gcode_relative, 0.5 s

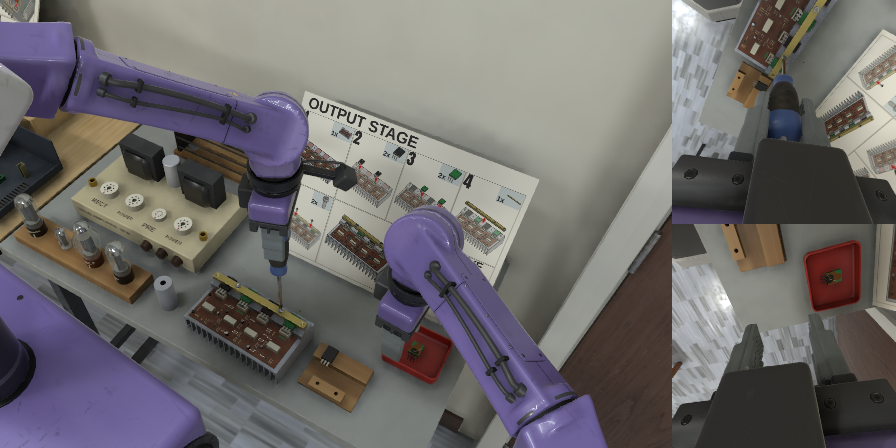R 428 -221 974, 0 0 -100, 100 2 0, 46. L 414 -17 1049, -1 1 -100, 91 42 0, 29. Base. Camera 10 -355 1709, 55 33 -76, 56 -83 4

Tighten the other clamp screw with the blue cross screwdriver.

T2 G91 G1 X0.1 Y0.3 Z-5.1 A0.0 B-0.2 C-41.6 S0.0
